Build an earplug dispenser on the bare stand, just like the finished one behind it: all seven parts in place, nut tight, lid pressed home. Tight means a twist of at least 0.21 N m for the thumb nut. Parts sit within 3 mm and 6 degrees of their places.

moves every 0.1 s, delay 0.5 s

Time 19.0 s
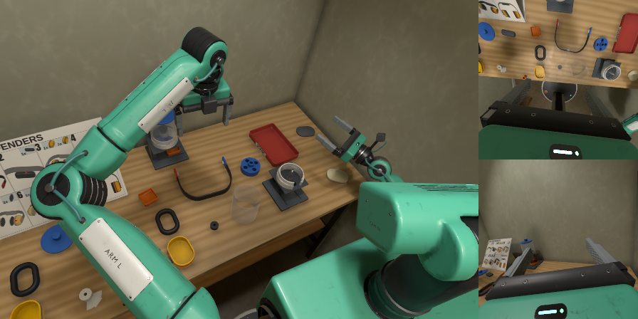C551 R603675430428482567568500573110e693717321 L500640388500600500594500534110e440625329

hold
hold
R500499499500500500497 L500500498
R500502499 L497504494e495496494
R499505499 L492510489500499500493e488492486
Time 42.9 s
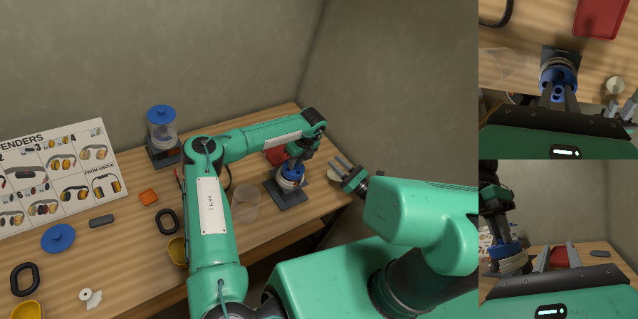C551 R615714428433482572573500568033e665737297 L574710412500600500589500546024e495647364

L499507498
L499508498
L500509498
L500509499
L499509499
L499508499
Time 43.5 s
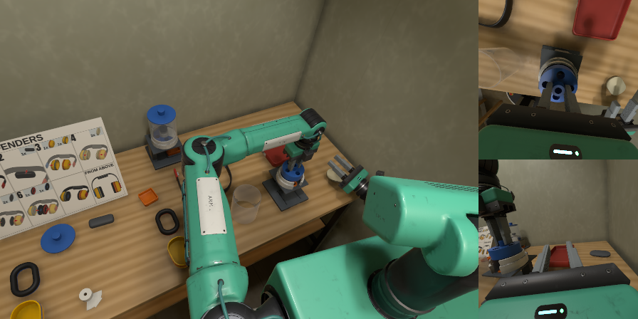C551 R615714428433482572573500568033e665737297 L574711412500600500589500546024e495648364

L499507499
L499506498
L499504498
hold
hold
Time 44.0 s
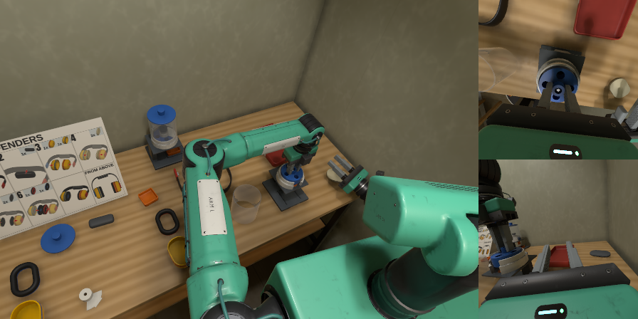C551 R615714428433482572573500568033e665737297 L574717412500600500589500546024e495651363

hold
L499500499500500500515
L499500499500500500511
hold
hold
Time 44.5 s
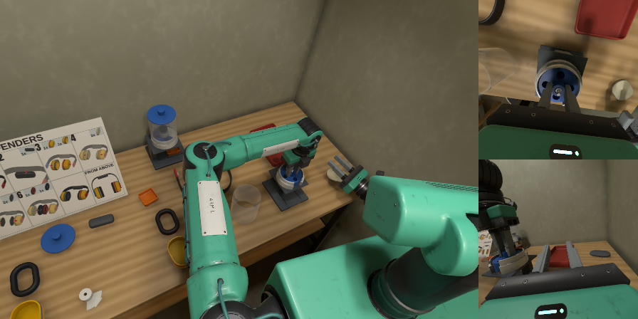C551 R615714428433482572573500568033e665737297 L574719412500600500589500546024e495652363

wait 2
L500494499
L500489499
L499481498
L496475497500500500503
L489470493
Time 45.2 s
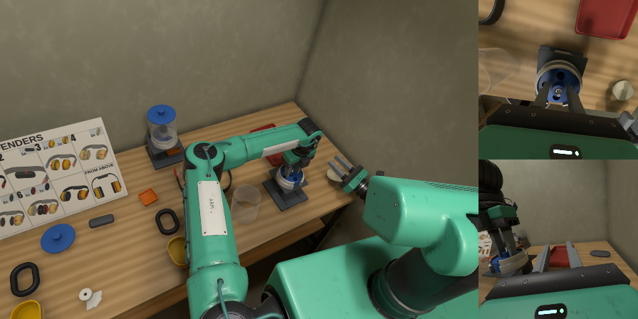C551 R615714428433482572573500568033e665737297 L574720412500600500589500546035e495652363

L480470487
L468476481500498500500
L460485475500496500503
L455493470500495500500
L453499467499495500500
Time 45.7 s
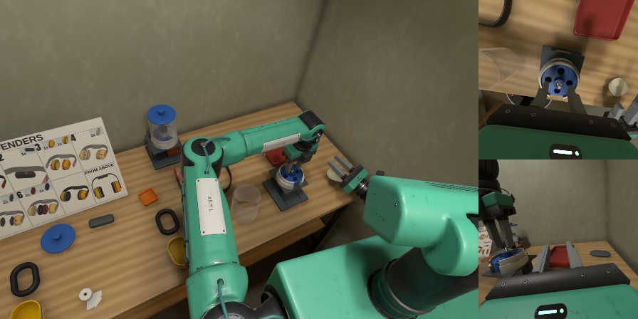C551 R615714428433482572573500568033e665737297 L573710411500600500589500546038e492647363

L452502466499494500500
L453503466499494500500
L453503466499494500500
L453502466499494501503
L452502466500494501500
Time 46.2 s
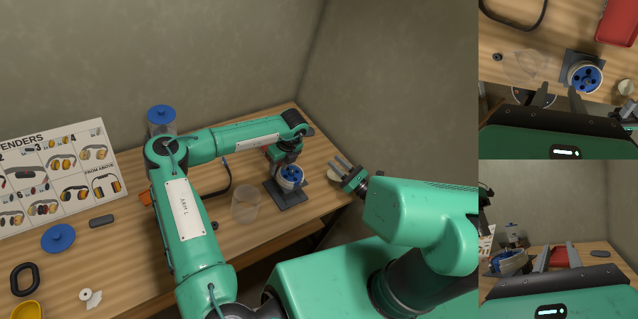C551 R614714428433482572573500568033e665737297 L552703398500600500586499551041e469642356

L452502466500494500500
L452503466499494500500
L453503467499494500500e464500455
L453503467499494500500e466497452
L453502467500494501503
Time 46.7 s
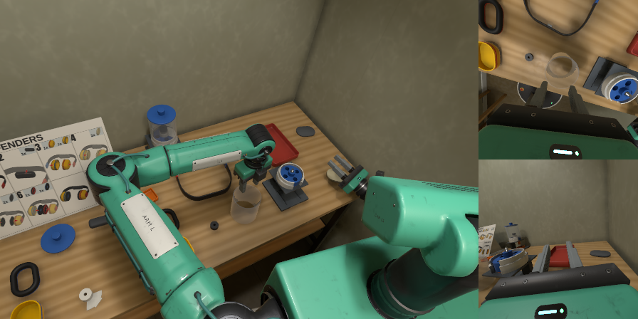C551 R614714428433482572573500568033e665737297 L527704381500600501580500561044e444643339

L453502467500494501500
L453503468499494500500
L454503467499494500500
L454502467500494500500
L454503468500494501500
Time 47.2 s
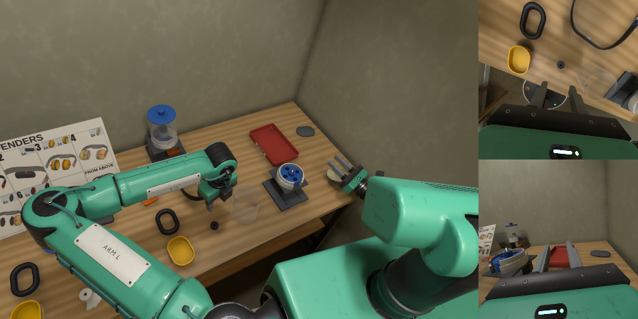C551 R614714428433482572573500568033e665737297 L501706364500600500572500569047e423643313

L454506469500494501503e492499439
L454510470499495500500e497498443
L454513471499495500500
L454517472500494501500
L455518472500494501500
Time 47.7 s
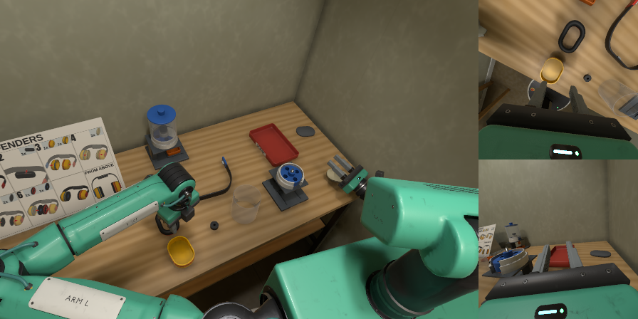C551 R614714427433482572573500568033e665737297 L475707348500600500564499577047e412644280

L456519472500495500500
L456519473500495500500
L456519473500495501500
L455519473500495501500
L456519473500495500500
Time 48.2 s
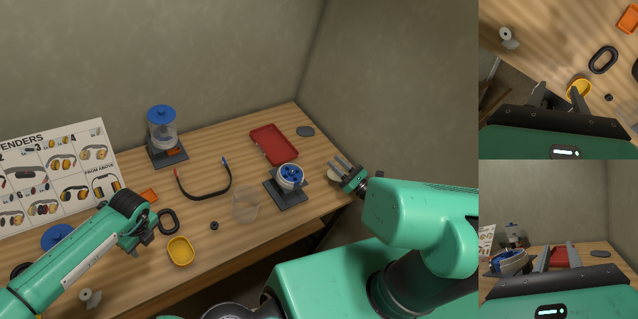C551 R614714427433482572573500568033e665737297 L450715333500600500556500583050e412644249

L459520475500495500500
L467522481500497501500e503500489
L476525486500498501500e500502497
L486526492e497502504
L494526496e496501510
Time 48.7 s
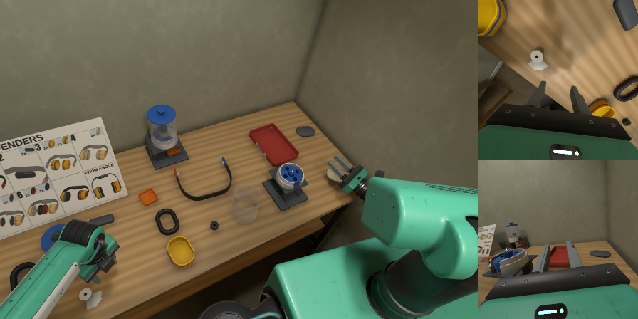C551 R614713427433482572573500568033e665737297 L426726319501600500548500588050e417642231

L499524498e496502512
L500521499e496502511
L501514499e497502508
L502508499e498502505
L501503499e499501503
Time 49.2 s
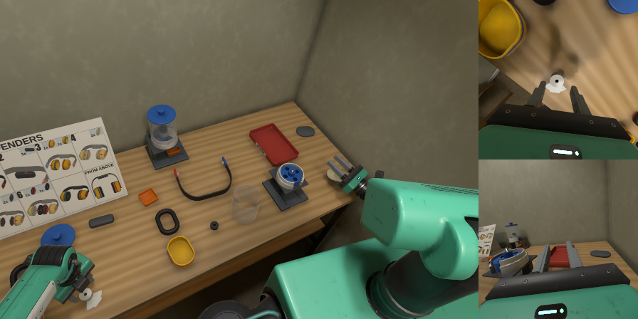C551 R614713427433482572573500568033e665737297 L414740312500600500545500589050e417642230

Le500500501
hold
hold
hold
L502499500
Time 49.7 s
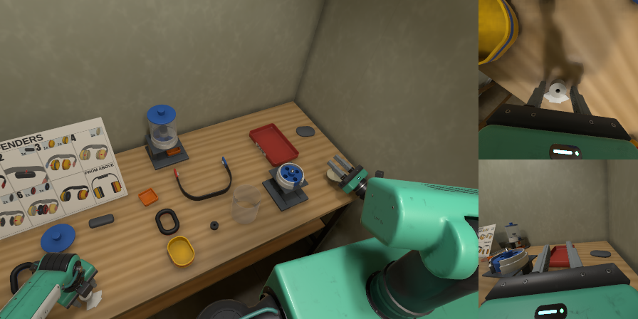C551 R614714427433482572573500568033e665737297 L414748312500600500545500589050e416643233

L503499501
hold
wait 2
L501498499500500500495
hold
L501499500500500500495
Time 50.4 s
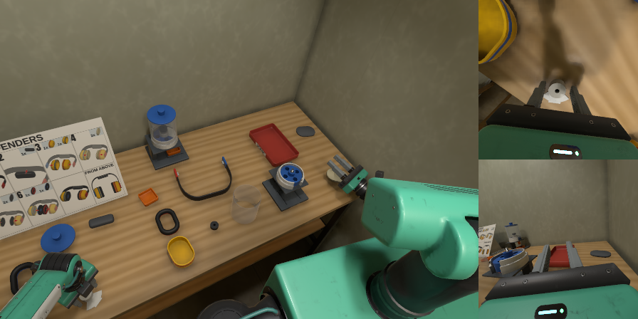C551 R614714427433482572573500568033e665737297 L414748313500600500545500589050e416643234

L501499500
L501499499500500500495
hold
L501499499500500500495
hold
L501498500
